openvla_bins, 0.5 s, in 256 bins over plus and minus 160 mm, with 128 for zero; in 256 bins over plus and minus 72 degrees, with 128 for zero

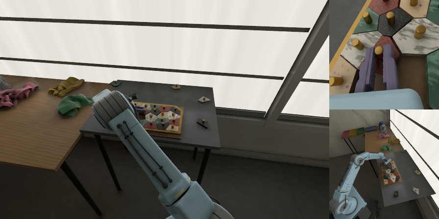R -118 4 881, 84 13 53, 36 60 -72, 12. Base. Head -27 40. Camera 1446, 0 -77 -64

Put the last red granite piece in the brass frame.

128 128 128 128 128 128 95 128 128 128 128 128
